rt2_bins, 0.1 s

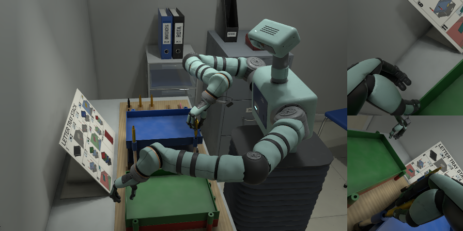R 394 98 223, 0 0 -100, 94 33 0, 5, tips 13 30 104, 18 46 105, 4 48 105. L 662 371 131, 0 0 -100, -100 -6 0, 28, tips 13 -19 104, 18 -60 105, 4 -59 105. Base. Camera 564 1072 888, -7 -85 -53, -100 6 3

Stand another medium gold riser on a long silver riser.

0 128 129 127 128 126 130 255 128 128 128 128 128 128 128 128 128 128 128 128 128 128 128 166 128 128 128 128 128 128 128 128 128 128 128 128
